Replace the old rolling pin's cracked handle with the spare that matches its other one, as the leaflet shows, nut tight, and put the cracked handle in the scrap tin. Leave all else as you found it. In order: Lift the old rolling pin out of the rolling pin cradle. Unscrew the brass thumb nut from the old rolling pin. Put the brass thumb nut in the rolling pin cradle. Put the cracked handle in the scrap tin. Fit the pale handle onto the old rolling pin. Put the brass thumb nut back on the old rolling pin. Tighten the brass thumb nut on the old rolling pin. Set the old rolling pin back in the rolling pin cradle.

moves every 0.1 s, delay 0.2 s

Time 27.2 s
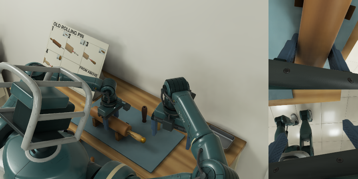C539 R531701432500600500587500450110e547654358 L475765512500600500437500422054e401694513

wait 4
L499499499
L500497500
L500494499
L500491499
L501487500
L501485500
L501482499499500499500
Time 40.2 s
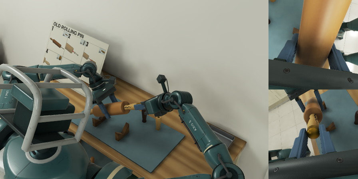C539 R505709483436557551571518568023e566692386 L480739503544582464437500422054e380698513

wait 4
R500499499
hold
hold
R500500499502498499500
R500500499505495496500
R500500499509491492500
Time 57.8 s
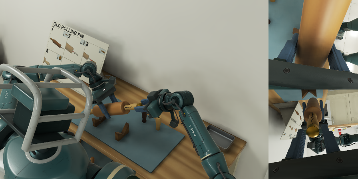C539 R506708482436557552434494425033e566708390 L479739503544582464437500422054e380698513

R500500500466531528500
R500499500466530527500
R500500499465531528500
R500500499466531527500
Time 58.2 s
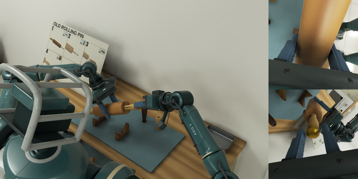C539 R506708482436557551427434483033e566704389 L479739503544582464437500422054e380698513

R500500499466531527500
R499500500466531528500
R499501500466530528500
R499500500466531528500
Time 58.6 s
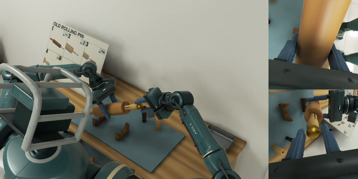C539 R506708482436558551458419540033e566701388 L479739503544582464437500422054e380698513

R500499500466531527500e500490496
R499499499466531527500
R500500500466530527500
R500500500467530527500
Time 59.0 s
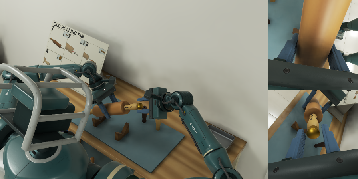C539 R506708482436558551516445582033e566697386 L479740503544582464437500422054e380698513

R500500500469528525500
R500500499474524522500
R500500500481517516500
R500500500488511510500
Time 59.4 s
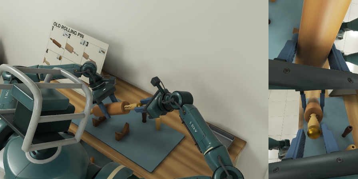C539 R506708482436558551562499579033e566694385 L479739503544582464437500422054e380698513

R499500500494505504500
hold
R500499499
R500499499500500500467
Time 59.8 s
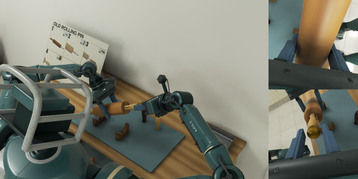C539 R506708482436558551571519568033e566694385 L479739503544582464437500422054e380698513

hold
R500500500
hold
hold
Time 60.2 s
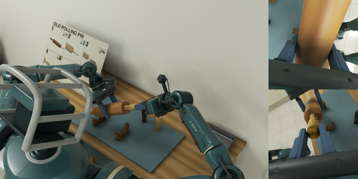C539 R506708482436558551571519568024e566693385 L479739503544582464437500422054e380698513

hold
R500500499504496497500
R500500499508492494500e500499499 L500498500500499500500
R500500499515486488500
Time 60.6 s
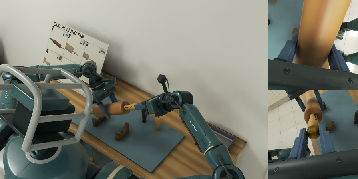C539 R506708482436558551570516570023e566694385 L479739503544582464437500422054e380698513

R499500499522480482500
R499500500528474477500
R499500500532471474500
R499500500534469473500
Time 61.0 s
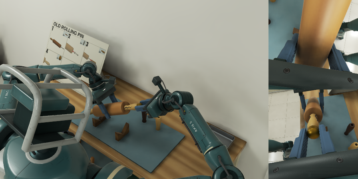C539 R506708482436558551548478585023e566695386 L479739503545582464437500422054e380698513

R500500499534469473500
R500500499534469472500
R500500499534469472500
R500499499534468472500
